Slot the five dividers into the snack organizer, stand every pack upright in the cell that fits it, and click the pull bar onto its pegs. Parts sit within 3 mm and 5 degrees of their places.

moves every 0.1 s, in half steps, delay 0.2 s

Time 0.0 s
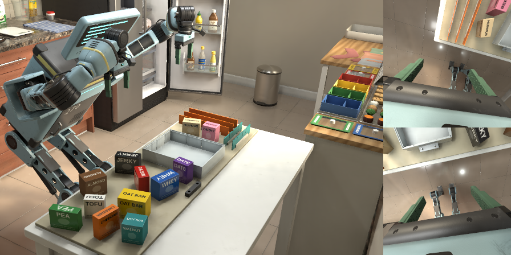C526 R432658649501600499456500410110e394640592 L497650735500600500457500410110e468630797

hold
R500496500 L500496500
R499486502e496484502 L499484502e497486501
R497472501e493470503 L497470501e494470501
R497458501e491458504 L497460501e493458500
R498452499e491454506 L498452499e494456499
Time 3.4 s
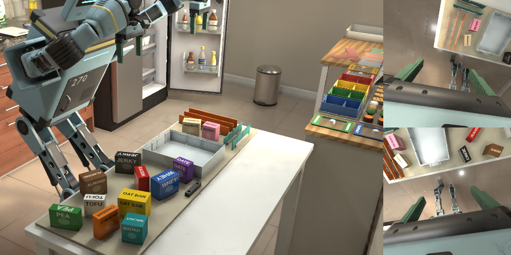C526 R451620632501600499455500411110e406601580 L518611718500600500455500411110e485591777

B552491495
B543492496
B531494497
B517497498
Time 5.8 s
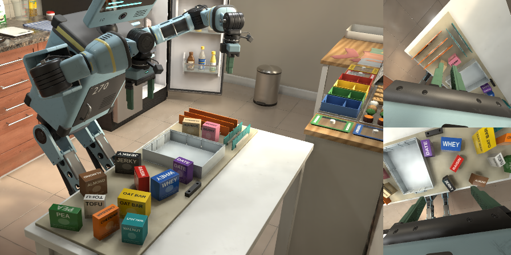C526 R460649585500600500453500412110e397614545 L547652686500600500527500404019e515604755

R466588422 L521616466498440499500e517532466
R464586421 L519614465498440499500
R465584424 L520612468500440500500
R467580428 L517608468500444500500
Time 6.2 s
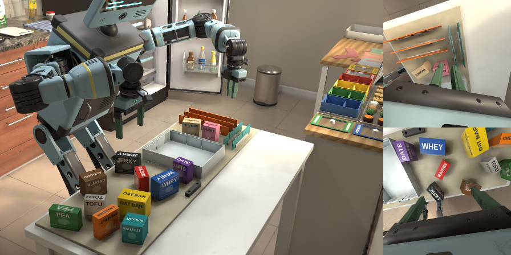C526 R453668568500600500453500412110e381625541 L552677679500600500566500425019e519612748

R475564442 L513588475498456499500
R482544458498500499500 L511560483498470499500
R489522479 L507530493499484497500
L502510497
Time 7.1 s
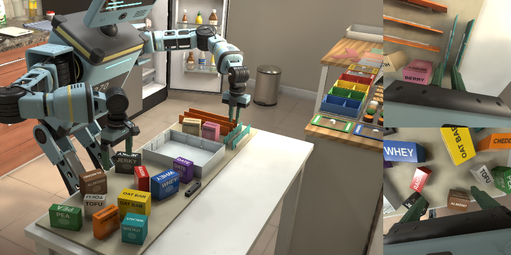C526 R447683555500600500453500412110e371631541 L555697673500600500588500453019e522622739

L500536507500498500500
L501548506
L502548501e501520494
L500550500e502520489
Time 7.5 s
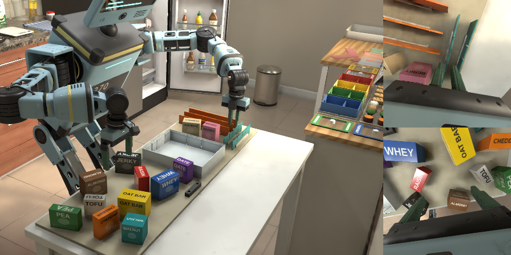C526 R447683555500600500453500412110e371631541 L555704674500600500589500453019e522625739

L500544500e501516491
L500536500
L500522500500500500481
L498510499
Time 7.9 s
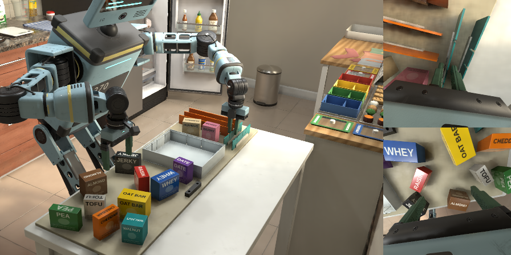C526 R447683555500600500453500412110e371631541 L555713674500600500588500453019e522629737

L500504500
L500500500
L500496500
L500474500
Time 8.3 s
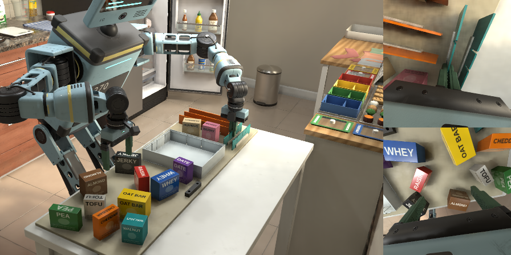C526 R447683555500600500453500412110e371631541 L555715674500600500588500453003e522630737

L496448495
L479426477
L460416458
L448418444
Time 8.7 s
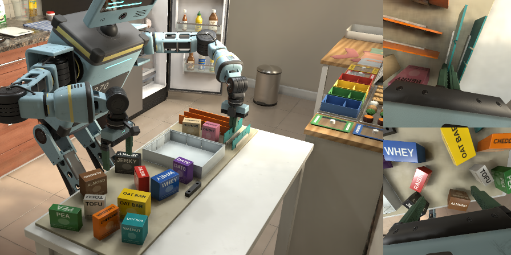C526 R447683555500600500453500412110e371631541 L553705672500600500589500454003e522625738

L441426435
L434446428e491464450
L425466420e490472437
L422486418e489484432
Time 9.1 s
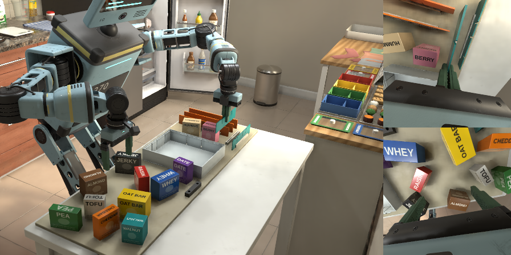C526 R447683555500600500453500412110e371631541 L543690660500600500589500454003e521618733

L421498415
L421510415
L423522416
L428538422
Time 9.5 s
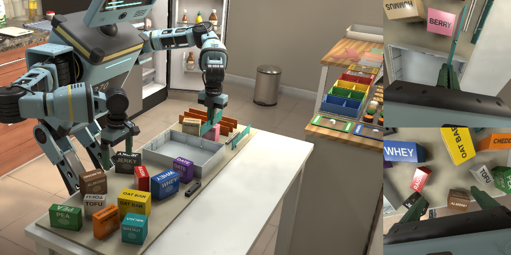C526 R447683555500600500453500412110e371631541 L524688640500600500589500453003e518614714

L433548430
L448544447
L467532465e484516462
L485516483e491506480
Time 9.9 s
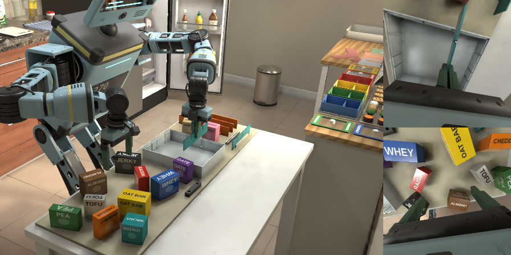C526 R447683554500600500453500412110e371631541 L510697625500600500588500453003e513620699

Le495496492
R500500500
hold
hold
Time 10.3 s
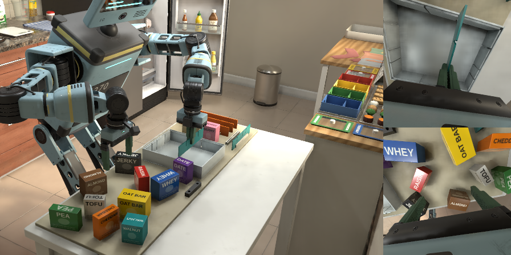C526 R447683555500600500453500412110e371630541 L508699623500600500589500453003e511620696

hold
L499500502500502500500
L497504501
L497510501
L500514500
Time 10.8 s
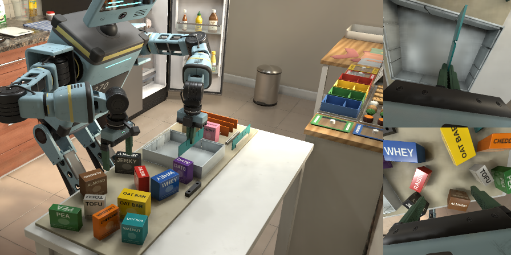C526 R447683555500600500453500412110e371631541 L508699623500600500588500453003e511620696

L500514500
L500510500
L500508500
L500506500
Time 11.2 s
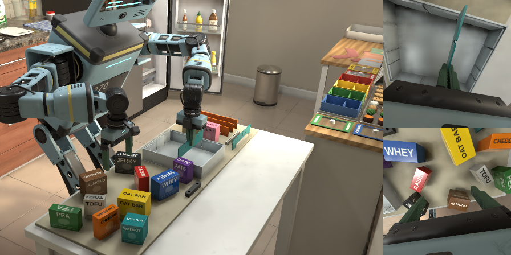C526 R447683555500600500453500412110e371631541 L508702623500600500588500453003e512622696

L502506501
L503504499
hold
L504502498
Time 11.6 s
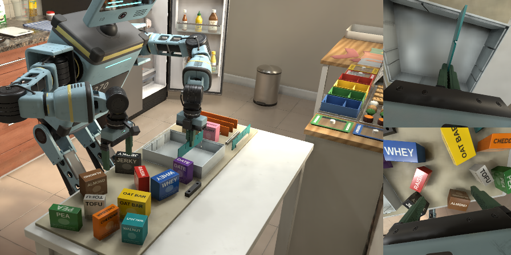C526 R447683555500600500453500412110e371631541 L508703623499600499588500453003e512622696

L504500498
L503500499
L502500501
L499502502
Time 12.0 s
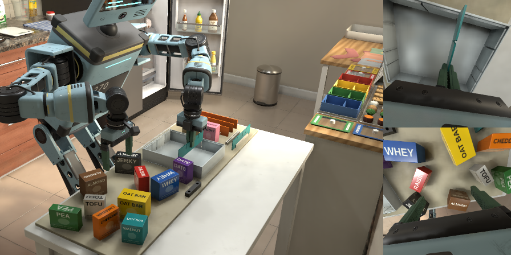C526 R447683555500600500453500412110e371631541 L508703623500600500588500453003e511623695

L500504500
L500504500
L500504500
hold
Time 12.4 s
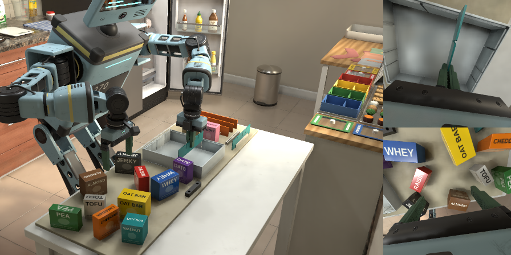C526 R447683555500600500453500412110e371631541 L508704623500600500588500453003e512623695

hold
hold
L500508500
L500518500
L498524499
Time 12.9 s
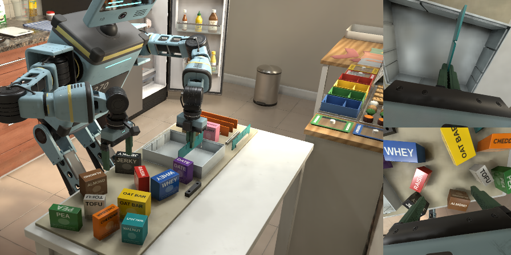C526 R447683555500600500453500412110e371631541 L508704623500600500588500453003e512623695

L500526500
L500526500
L500524500
L500520500
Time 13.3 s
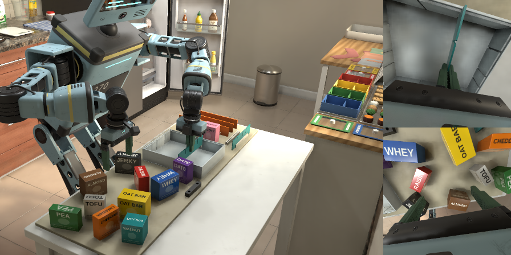C526 R447683555500600500453500412110e371631541 L508709623500600500588500453003e511627694

L500516500
L500510500
L500508500
hold
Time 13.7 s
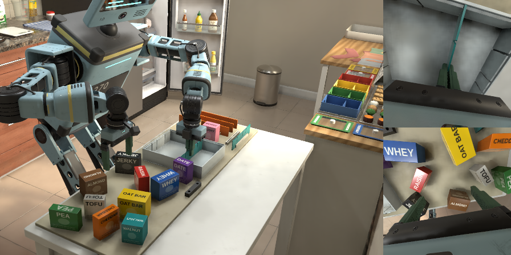C526 R447683555500600500453500412110e371631541 L508713623500600500588500453003e511629694

hold
hold
L500500500500500500500
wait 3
L500500500500500500515
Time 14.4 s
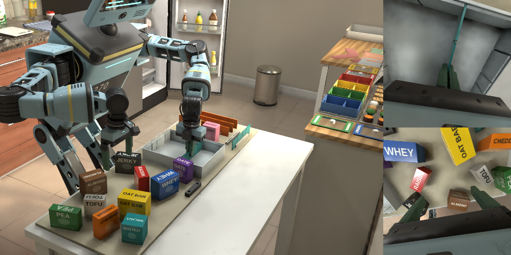C526 R447683555500600500453500412110e371631541 L508714623501600500588500453003e511629694

hold
hold
hold
L500490500
L500466500
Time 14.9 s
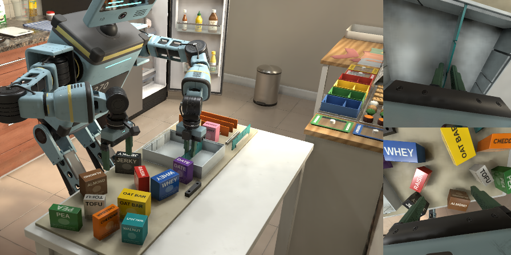C526 R447683555500600500453500412110e371631541 L508714623501600500588500453018e511629694

L502440501
L501416503499496502500
L511418509499482502504
L531448526500450500500
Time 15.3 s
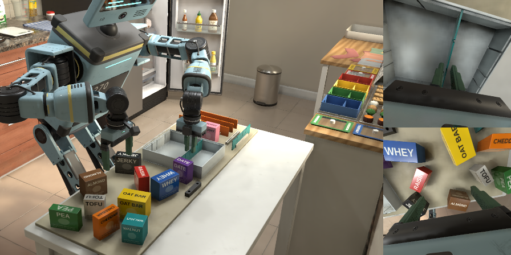C526 R447683555500600500453500412110e371631541 L508707623501600500588500453018e511625695

L548480540502426501497
L557496548502416501500e515482540
L557502548500414500500
L554504546500412500500
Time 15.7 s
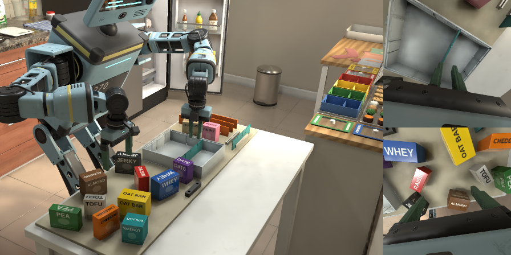C526 R447683555500600500453500412110e371630541 L515695629500600500600500492019e515617704

L553506547502412501500
L557502545500412500500
L557502545500412500500e507488535
L556504547503412499500
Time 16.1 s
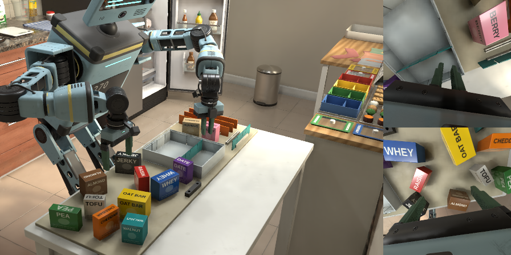C526 R447683555500600500453500412110e371630542 L527695639500600500584500555019e517615713

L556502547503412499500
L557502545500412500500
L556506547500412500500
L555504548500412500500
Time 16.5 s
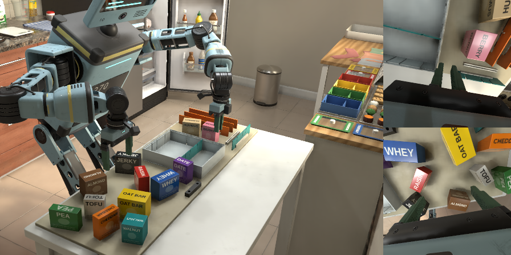C526 R447683554500600500453500412110e371631541 L540696649500600500532500595019e519614719

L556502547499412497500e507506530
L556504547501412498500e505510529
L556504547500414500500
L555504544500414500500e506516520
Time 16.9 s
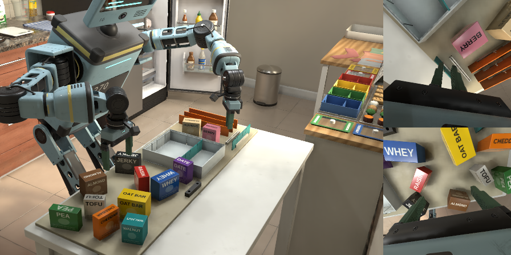C526 R447683555500600500453500412110e371631541 L550697659501600500475500597019e520614724

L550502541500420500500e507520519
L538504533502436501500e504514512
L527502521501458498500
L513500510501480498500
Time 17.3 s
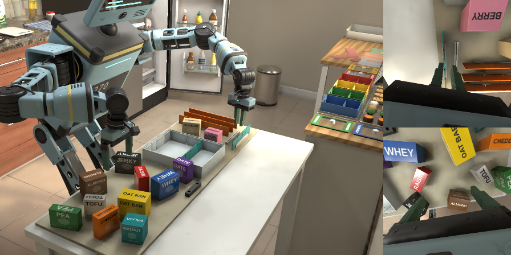C526 R447683555500600500453500412110e371631541 L563697669500600500419500558019e521618730

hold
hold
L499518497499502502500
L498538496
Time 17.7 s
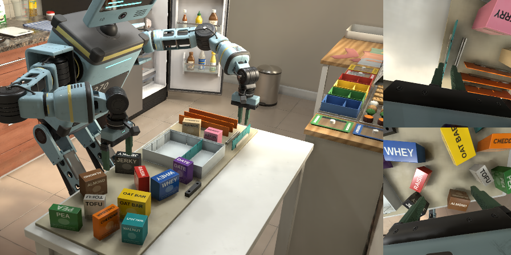C526 R447683555500600500453500412110e371631541 L565698671501600501411500546019e521618730

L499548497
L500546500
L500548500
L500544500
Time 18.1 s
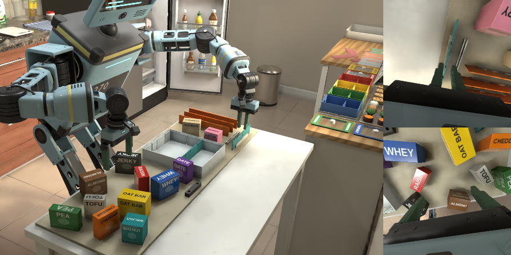C526 R447683555500600500453500412110e371631541 L565705671500600500412500547019e522624728

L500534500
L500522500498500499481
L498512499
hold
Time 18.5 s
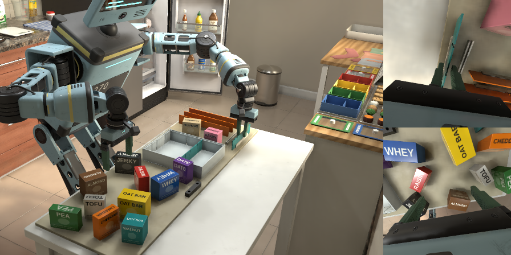C526 R447683555500600500453500412110e371631541 L565714671500600500412500547019e522628727

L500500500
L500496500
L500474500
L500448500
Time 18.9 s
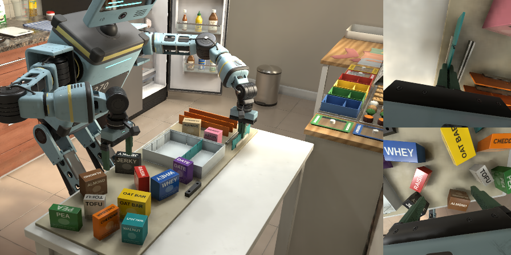C526 R447683555500600500453500412110e371631541 L565715671500600500412501547003e522628727

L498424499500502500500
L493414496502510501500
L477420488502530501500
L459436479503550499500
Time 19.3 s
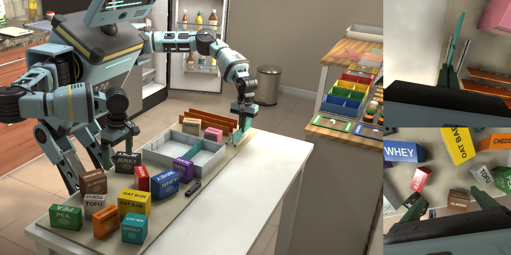C526 R447683555500600500453500412110e371631541 L565702671501600500412501548003e521620730

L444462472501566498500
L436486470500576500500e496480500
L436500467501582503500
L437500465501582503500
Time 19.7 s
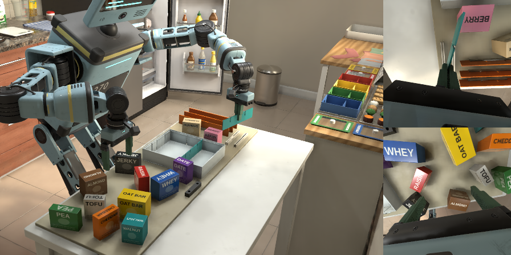C526 R447683555500600500453500412110e371631541 L555691666501600500439500579003e520614731

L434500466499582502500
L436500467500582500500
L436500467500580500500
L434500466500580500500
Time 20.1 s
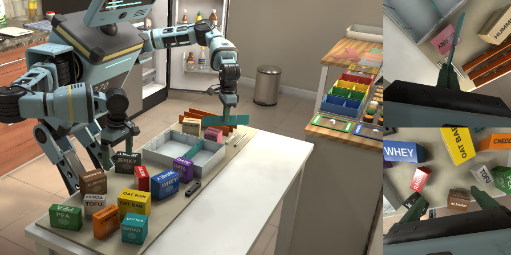C526 R447683554500600500453500412110e371631541 L543691659500600500488500599003e520613729

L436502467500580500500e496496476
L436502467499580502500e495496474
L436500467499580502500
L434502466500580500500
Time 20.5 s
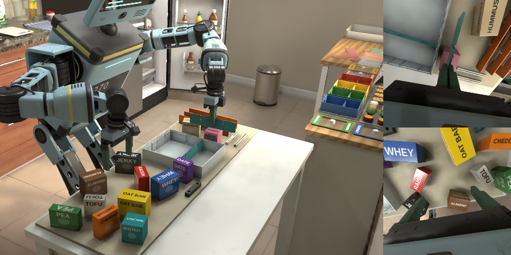C526 R447683555500600500453500412110e371631541 L527691651501600500554499584003e519613723

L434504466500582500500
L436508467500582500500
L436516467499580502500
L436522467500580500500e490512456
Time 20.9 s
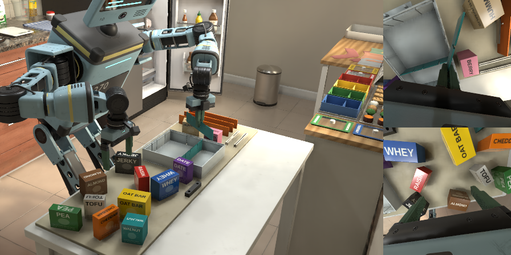C526 R447683555500600500453500412110e371631541 L513692643501600500593499538003e518615716

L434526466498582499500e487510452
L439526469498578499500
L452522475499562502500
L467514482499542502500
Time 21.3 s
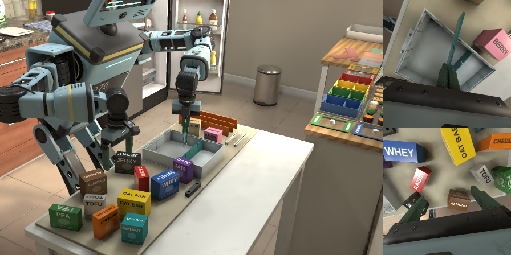C526 R447683555500600500453500412110e371631541 L501696637501600500599499485003e516617708

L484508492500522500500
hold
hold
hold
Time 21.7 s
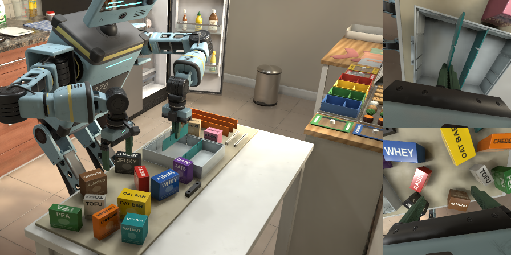C526 R447683555500600500453500412110e371631541 L493699633500600500588499452003e515620703

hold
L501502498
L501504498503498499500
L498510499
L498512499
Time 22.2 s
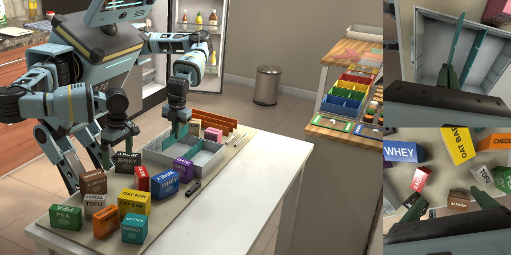C526 R447683555500600500453500412110e371631541 L493700633501600500588500453003e515620702

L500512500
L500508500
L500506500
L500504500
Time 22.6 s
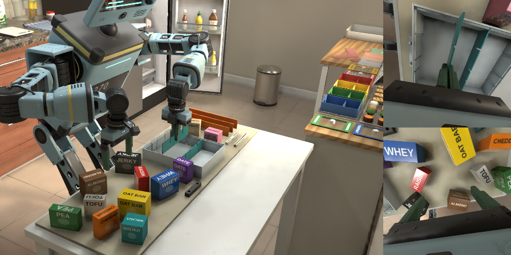C526 R447683555500600500453500412110e371631541 L493702633501600501588500453003e514622702

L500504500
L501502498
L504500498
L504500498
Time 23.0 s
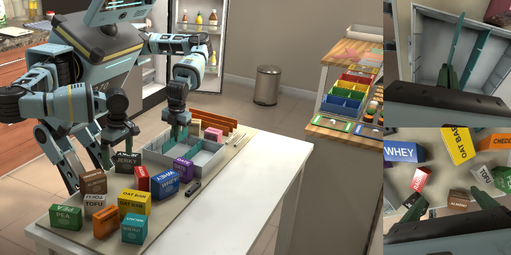C526 R447683555500600500453500412110e371631541 L493703633501600501588500453003e514622701

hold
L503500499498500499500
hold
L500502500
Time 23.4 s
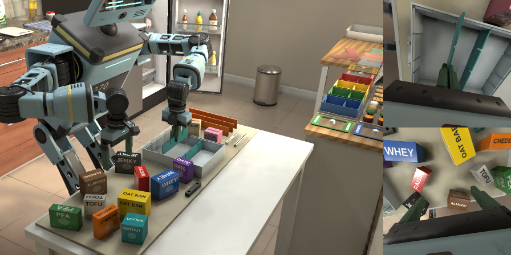C526 R447683555500600500453500412110e371631541 L493703632500600501588500453003e514622701

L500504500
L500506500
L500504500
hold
